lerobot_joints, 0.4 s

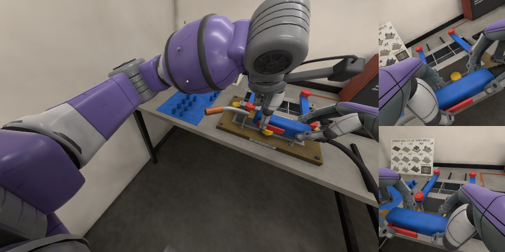R joints 148 60 -116 125 72 -37 89, 501 -83 203, -2 59 -81, 100 3 0, 28, tips 15 25 124, 24 68 125, 5 69 125, -10 43 56. L joints 111 28 -64 118 57 -101 83, 494 3 206, -3 -18 -98, -100 -2 3, 40, tips 15 -17 124, 24 -73 125, 6 -72 126, -10 -43 56. Torso joints 380. Base. Camera 171 42 439, 60 36 -71, 52 -85 0
{"right_j1.pos": 147.7, "right_j2.pos": 60.0, "right_j3.pos": -115.8, "right_j4.pos": 125.4, "right_j5.pos": 71.6, "right_j6.pos": -37.1, "right_j7.pos": 88.6, "right_grip.pos": 29, "right_thumb_x.pos": 15.4, "right_thumb_y.pos": 25.5, "right_thumb_z.pos": 124.1, "right_index_x.pos": 23.5, "right_index_y.pos": 67.8, "right_index_z.pos": 125.3, "right_middle_x.pos": 5.2, "right_middle_y.pos": 68.7, "right_middle_z.pos": 125.2, "right_ring_x.pos": -9.9, "right_ring_y.pos": 43.3, "right_ring_z.pos": 55.6, "left_j1.pos": 110.6, "left_j2.pos": 27.6, "left_j3.pos": -64.0, "left_j4.pos": 118.2, "left_j5.pos": 56.6, "left_j6.pos": -100.6, "left_j7.pos": 82.9, "left_grip.pos": 42, "left_thumb_x.pos": 15.3, "left_thumb_y.pos": -17.4, "left_thumb_z.pos": 124.4, "left_index_x.pos": 23.9, "left_index_y.pos": -72.6, "left_index_z.pos": 125.3, "left_middle_x.pos": 6.4, "left_middle_y.pos": -72.4, "left_middle_z.pos": 125.8, "left_ring_x.pos": -10.3, "left_ring_y.pos": -43.4, "left_ring_z.pos": 55.8, "t1.pos": 379.7, "forward.pos": 0.0, "left.pos": 0.0, "turn_left.pos": 0.0}

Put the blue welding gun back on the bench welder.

{"right_j1.pos": 147.9, "right_j2.pos": 59.9, "right_j3.pos": -115.8, "right_j4.pos": 125.4, "right_j5.pos": 72.2, "right_j6.pos": -37.5, "right_j7.pos": 88.7, "right_grip.pos": 13, "right_thumb_x.pos": 25.8, "right_thumb_y.pos": 62.7, "right_thumb_z.pos": 108.0, "right_index_x.pos": 21.1, "right_index_y.pos": 48.0, "right_index_z.pos": 119.4, "right_middle_x.pos": 5.6, "right_middle_y.pos": 50.9, "right_middle_z.pos": 118.1, "right_ring_x.pos": -9.9, "right_ring_y.pos": 43.3, "right_ring_z.pos": 55.5, "left_j1.pos": 110.6, "left_j2.pos": 27.6, "left_j3.pos": -63.9, "left_j4.pos": 118.0, "left_j5.pos": 56.8, "left_j6.pos": -100.6, "left_j7.pos": 82.6, "left_grip.pos": 26, "left_thumb_x.pos": 14.6, "left_thumb_y.pos": -32.8, "left_thumb_z.pos": 121.6, "left_index_x.pos": 23.6, "left_index_y.pos": -66.8, "left_index_z.pos": 124.3, "left_middle_x.pos": 6.1, "left_middle_y.pos": -67.1, "left_middle_z.pos": 123.9, "left_ring_x.pos": -10.2, "left_ring_y.pos": -43.4, "left_ring_z.pos": 55.7, "t1.pos": 379.8, "forward.pos": 20.5, "left.pos": -28.1, "turn_left.pos": 0.2}
